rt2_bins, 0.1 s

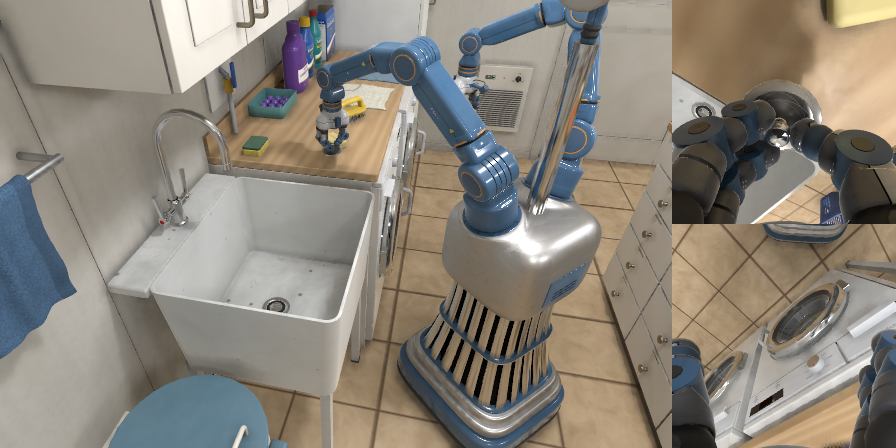R 397 -99 1041, 0 0 -100, 0 100 0, 115, tips 0 -72 116, 15 70 117, -15 70 117. L 527 334 980, 0 0 -100, -8 -100 0, 7, tips 0 15 114, 16 -15 116, -16 -14 116. Camera -598 1019 1650, 68 -42 -61, -53 -85 -1

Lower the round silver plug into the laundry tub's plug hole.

0 128 128 128 128 128 128 0 128 128 128 128 128 128 128 128 128 127 130 128 128 128 128 255 128 128 128 128 128 128 128 128 128
